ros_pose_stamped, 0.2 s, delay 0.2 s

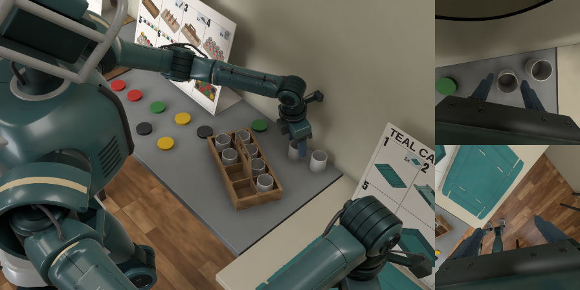R 500 -344 343, 0 0 -100, 0 -100 0, 110. L 574 272 48, 19 5 -98, 25 -97 0, 58. Base. Camera 269 -727 1124, 6 68 -73, 100 -8 1
right_pose: {position: {x: 0.5002, y: -0.3441, z: 0.3430}, orientation: {x: -1.000, y: 0.001, z: 0.000, w: 0.000}}
right_gripper: {position: 0.1100}
left_pose: {position: {x: 0.5743, y: 0.2721, z: 0.0478}, orientation: {x: -0.987, y: -0.126, z: -0.096, w: 0.012}}
left_gripper: {position: 0.0581}
base: {forward: 0.0000, left: 0.0000, turn_left: 0.000}

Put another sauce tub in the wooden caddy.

right_pose: {position: {x: 0.5001, y: -0.3442, z: 0.3431}, orientation: {x: -1.000, y: 0.001, z: 0.000, w: 0.000}}
left_pose: {position: {x: 0.5741, y: 0.2721, z: 0.0480}, orientation: {x: -0.987, y: -0.126, z: -0.096, w: 0.012}}
left_gripper: {position: 0.0371}
